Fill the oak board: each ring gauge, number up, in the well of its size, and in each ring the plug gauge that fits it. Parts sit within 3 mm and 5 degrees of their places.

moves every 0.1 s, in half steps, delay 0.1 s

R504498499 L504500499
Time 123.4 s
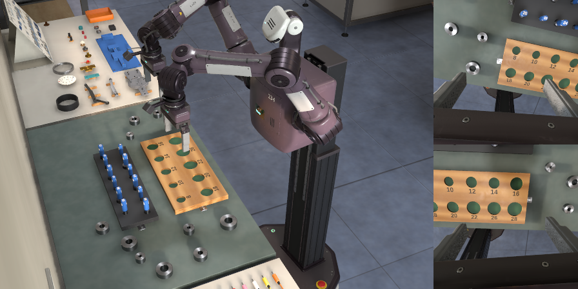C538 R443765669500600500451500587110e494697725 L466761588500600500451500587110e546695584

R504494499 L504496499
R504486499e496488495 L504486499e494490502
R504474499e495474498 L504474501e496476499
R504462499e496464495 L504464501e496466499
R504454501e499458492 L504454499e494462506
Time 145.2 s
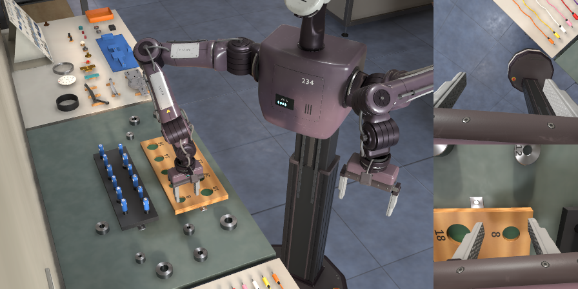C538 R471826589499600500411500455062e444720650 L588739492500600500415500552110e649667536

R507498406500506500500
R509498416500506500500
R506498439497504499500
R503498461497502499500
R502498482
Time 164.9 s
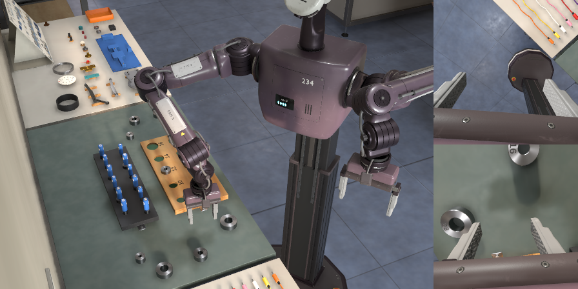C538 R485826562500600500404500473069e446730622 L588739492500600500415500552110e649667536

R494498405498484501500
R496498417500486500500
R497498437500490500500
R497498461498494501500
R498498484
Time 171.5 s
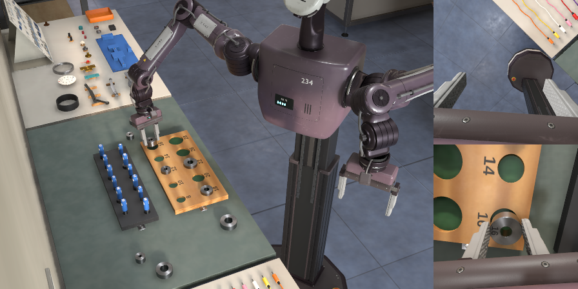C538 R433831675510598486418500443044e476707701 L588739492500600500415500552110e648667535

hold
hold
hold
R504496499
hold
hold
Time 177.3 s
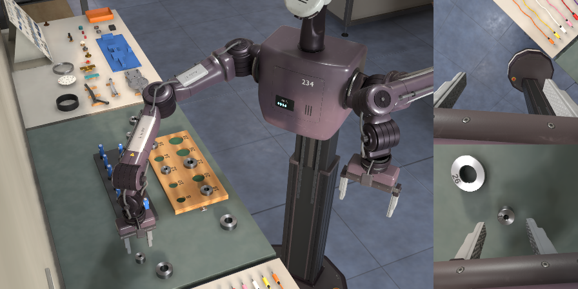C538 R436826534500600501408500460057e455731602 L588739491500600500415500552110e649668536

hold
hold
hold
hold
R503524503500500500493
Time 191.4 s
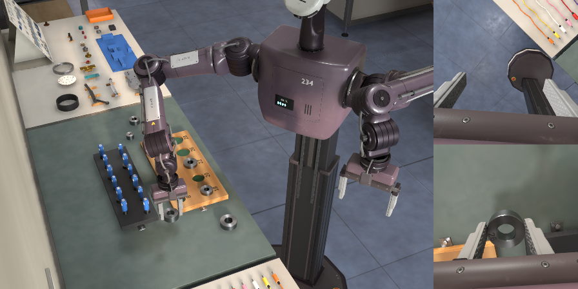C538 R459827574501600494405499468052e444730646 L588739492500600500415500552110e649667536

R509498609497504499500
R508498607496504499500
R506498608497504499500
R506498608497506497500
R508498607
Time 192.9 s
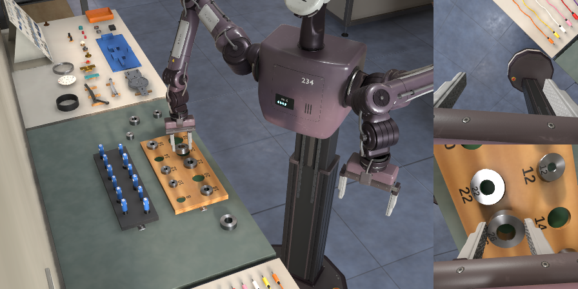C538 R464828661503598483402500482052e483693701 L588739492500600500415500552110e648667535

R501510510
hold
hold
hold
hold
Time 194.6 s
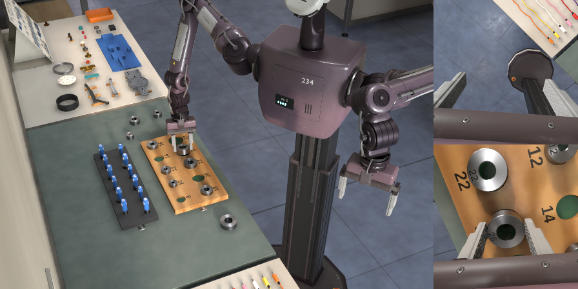C538 R464833665503599483402500482052e480695701 L588739492500600500415500552110e648667535

R503504503
R503506501505500502500
R502504499514500504500
R502504499520500503500
R502504499522500503500
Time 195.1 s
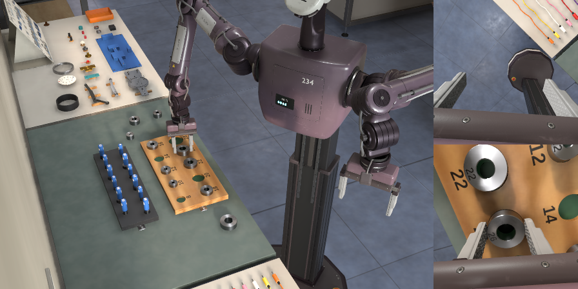C538 R464835665502599490402500482052e478696700 L588739492500600500415500552110e648667535

R501502497516500503500
R502500499507500502500
hold
hold
hold
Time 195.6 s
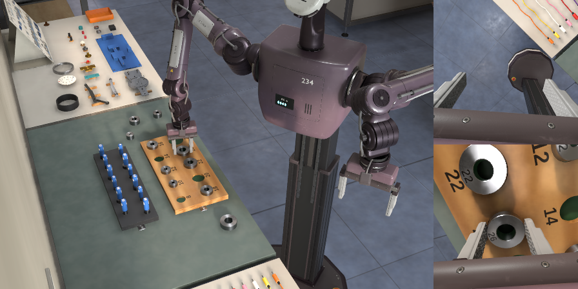C538 R464836665500600500402500482052e474699698 L588739492500600500415500552110e648667535

R503500501500500500513
hold
hold
hold
hold
R502498499
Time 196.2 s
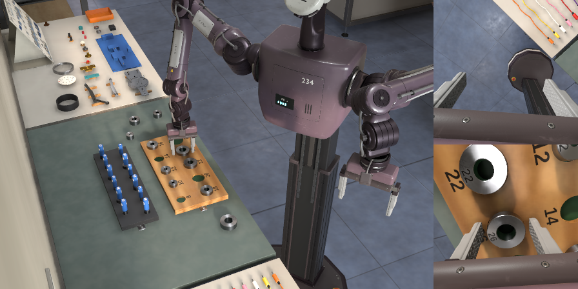C538 R464836665500600500402500482065e474699698 L588739492500600500415500552110e648667535

hold
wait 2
R503478501
R503454501
R503430503e553458519
R503416503e566450519
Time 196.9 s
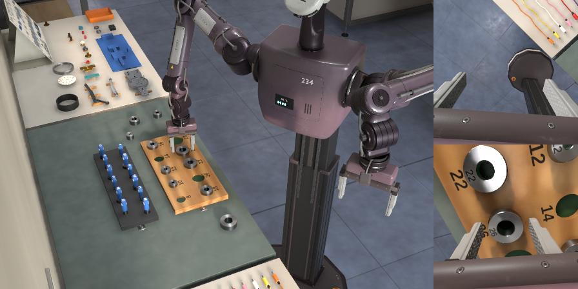C538 R464831665500600500402500482065e478695699 L588739492500600500415500552110e648667535

R504428501
R503448501
R501474502
hold
hold
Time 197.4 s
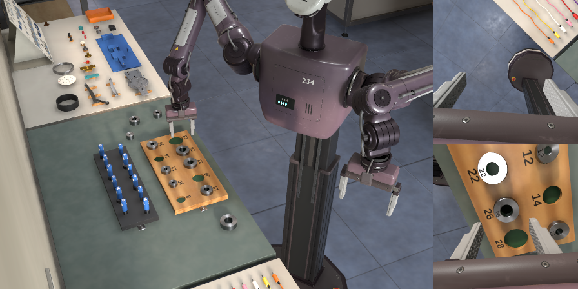C538 R465815665500600500402500482065e490685702 L588739492500600500415500552110e648667535

R501500502
hold
R503498501
B498498496
B493494482
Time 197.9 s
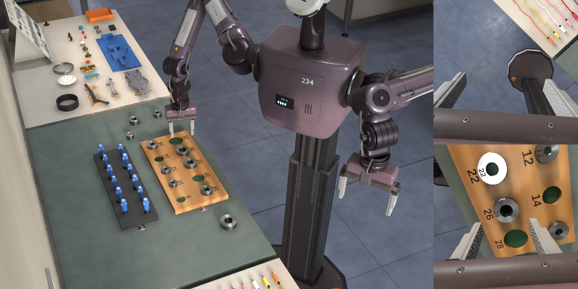C538 R465815665500600500402500482065e490685702 L588739492500600500415500552110e648667535

B486489464
B479484450
B476481443
B476481444
B480484451
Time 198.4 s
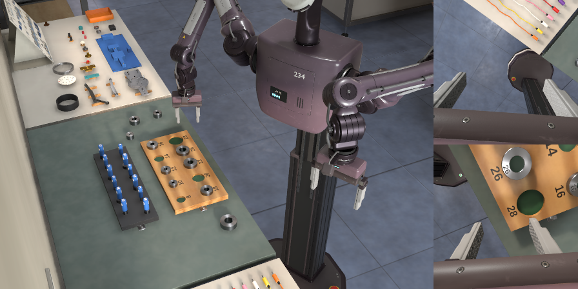C538 R471815691500600500400500496065e502685724 L568739502500600500423500564110e634667537

B486489465
B494495484
hold
hold
hold
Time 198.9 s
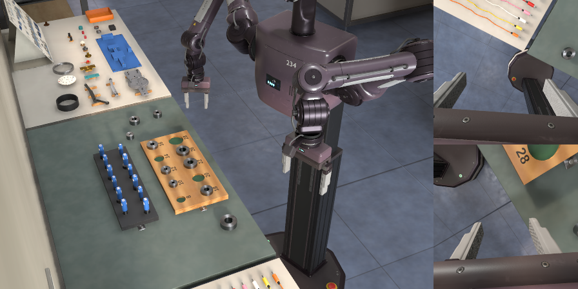C538 R478815711500600499400500507065e512685740 L554739512500600500430500572110e623667539

hold
hold
hold
hold
hold
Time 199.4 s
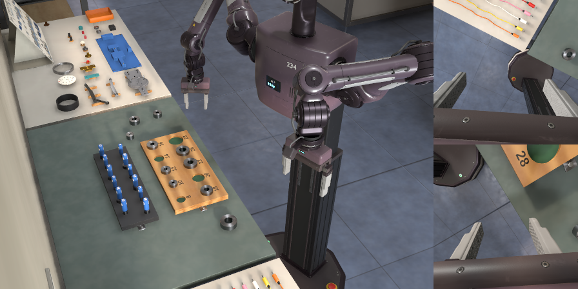C538 R477815711500600500400500507065e512685739 L554739512500600500430500572110e623667539

hold
R484498510500498500497
R464498523500496500500
R442500535500492500500
R422500544500488500500
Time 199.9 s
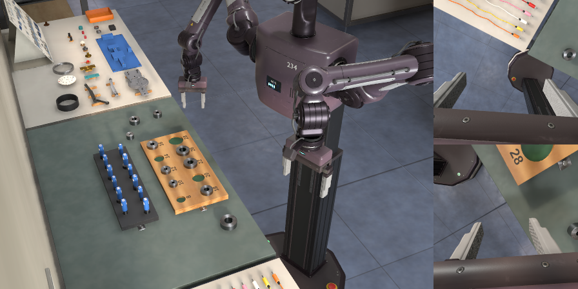C538 R473815712500600500400500505065e510685739 L554739511500600500430500572110e623667539

R413500548500486500500
R411500548500488500500e460526499
R410506546501488502500
R413514548501488502500
R424528544501488502500
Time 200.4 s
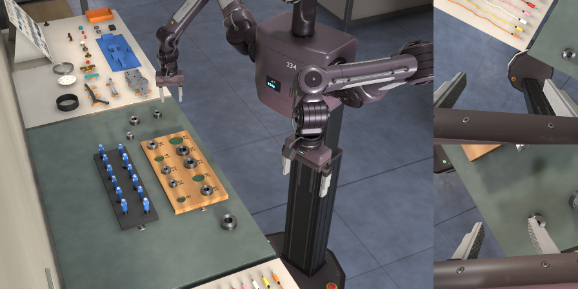C538 R449816725500600500400500493062e499691739 L553739512500600500430500572110e623667539

R440540534501488502500
R465540521500490500500
R486532509
R499516503503498501500
hold
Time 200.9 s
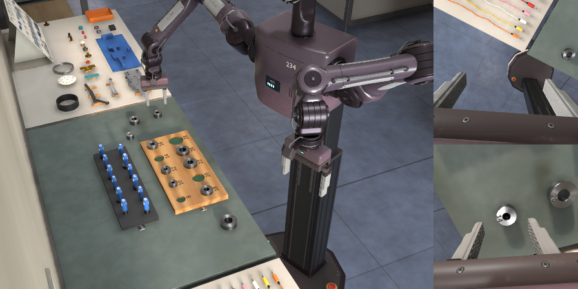C538 R434825733501600499401501484062e486700736 L553739512500600500430500572110e623667539

R504498499501500502500
hold
R503502501500500500494
R500524500
R500546500
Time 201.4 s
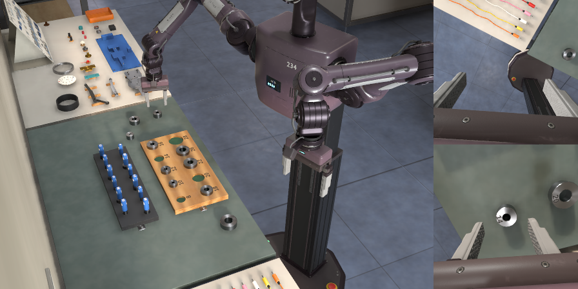C538 R434826733500600500401500484062e485701735 L554739512500600500430500572110e623667539

R503548501
R503538501501500502492
R504526501
R506514500
R502504499
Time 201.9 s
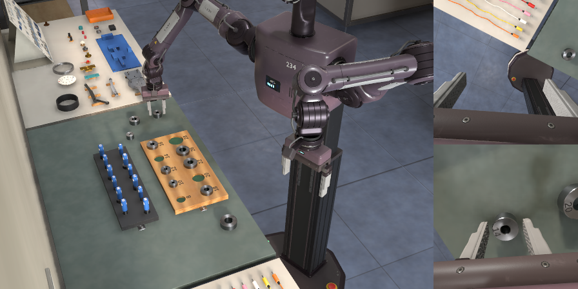C538 R434838733500600500401500484048e479707733 L553739512500600500430500572110e623667539

R502500499
hold
R503498501500500500460
R503498501500500500460
R504498501500500500460
R504498499
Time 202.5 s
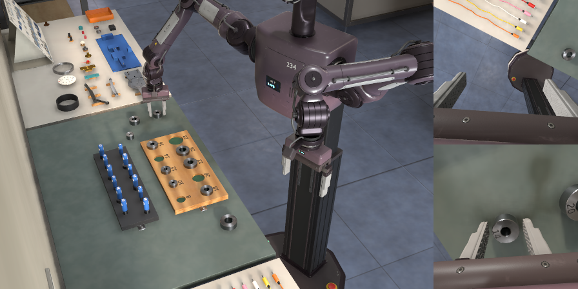C538 R434839733500600500401500484048e479707733 L553739512500600500430500572110e623667539

R502498499500500500460
R502498499498500501490
R502498499498500501490
R503498501500500500490
hold
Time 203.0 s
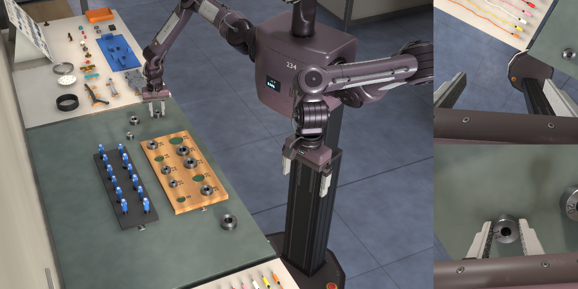C538 R434839733500600500401500484037e479707733 L553739512500600500430500572110e623667539

hold
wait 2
R503480497
R504460488
R505450460496498501500
R510452431494498500500
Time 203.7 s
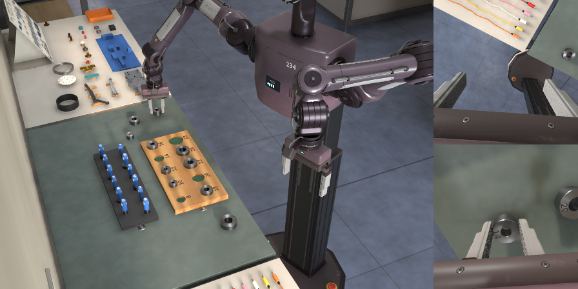C538 R434833731500600500401500484037e481705734 L553739512500600500430500572110e623667539

R513466411493498498500e513498508
R512484401493496498500
R510494397493496498500
R512498396495498498500
R512498396493498498500
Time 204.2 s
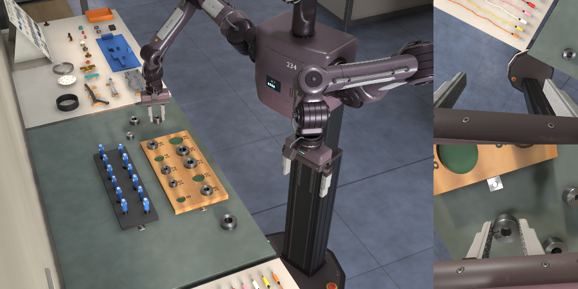C538 R437828705501600493402500481037e483704735 L553739512500600500430500572110e623667539

R513498398493496498500
R513498398494496500500
R515496397494496500500
R515496397493496498500
R511498399493498498500
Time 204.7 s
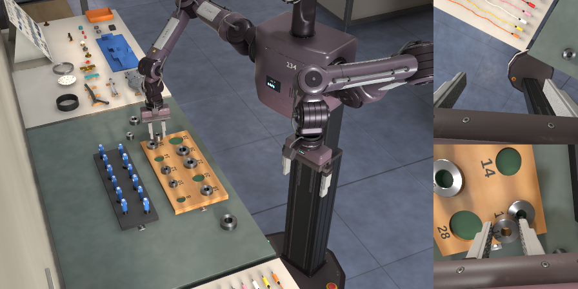C538 R440828676503599487403500477037e476711731 L554739512500600500430500572110e623667539

R511500409494498500500
R510502426494498500500
R509508452496498499500
R505516477
hold
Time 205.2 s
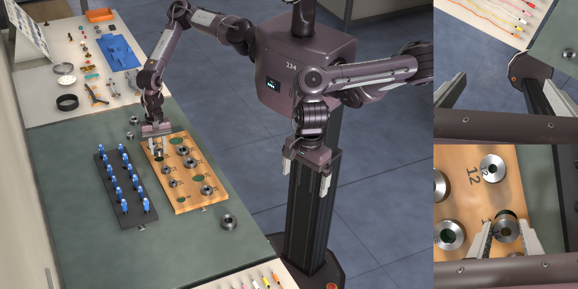C538 R442830656504598483403500475037e468719724 L553739512500600500430500572110e623667539

R504502499
hold
hold
R503506501
R501514502
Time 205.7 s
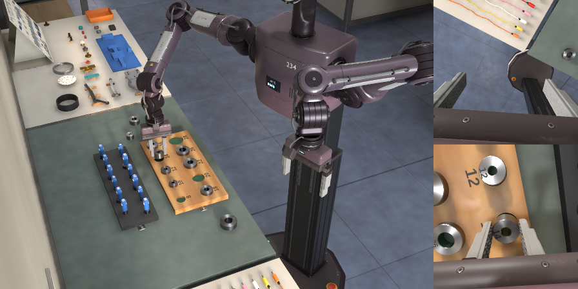C538 R442831655504598483403500475037e467720722 L554739512500600500430500572110e623667539

R501510504
R500504506
R501504504
R503506501503500501500
R503506501511500502500
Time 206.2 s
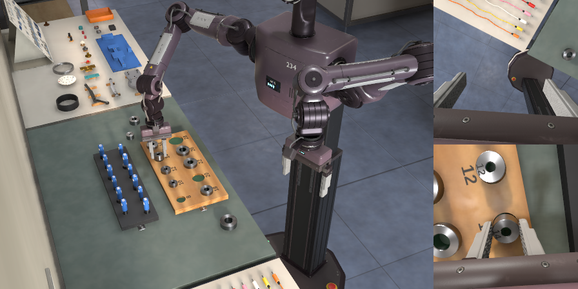C538 R442834656504598483403500475037e466721722 L554739512500600500430500572110e623667539

R502504499518500504500
R501502497521500505500
R501502497519500506500
R502500499512500504500
hold
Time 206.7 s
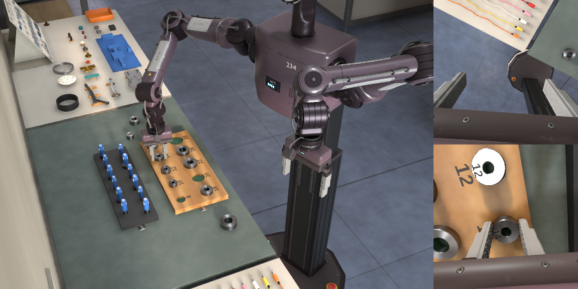C538 R442836656500600499403500475037e462726716 L553739512500600500430500572110e623667539

hold
R502498499500500500513
hold
hold
hold
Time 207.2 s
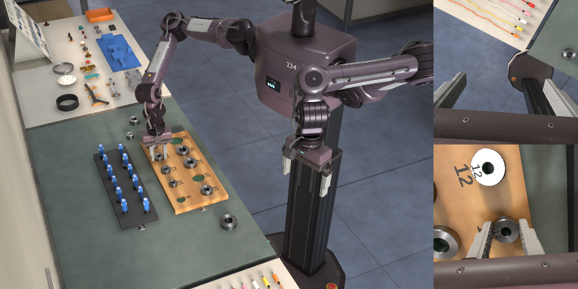C538 R442836656500600500403500475037e462726715 L554739512500600500430500572110e623667539

hold
hold
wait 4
R503500503
hold
hold
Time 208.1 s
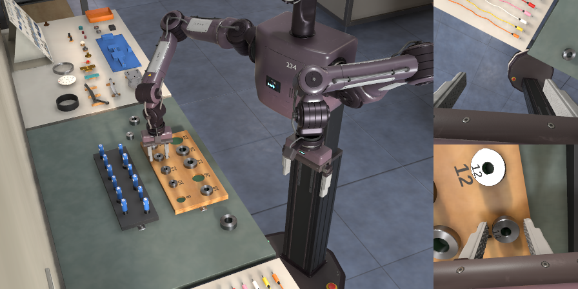C538 R442836656500600500403500475050e462726715 L554739512500600500430500572110e623667539

hold
R501476502
R497456510500500500506
R474454535500502500500
R452462561500504500500
R439478579500506500500
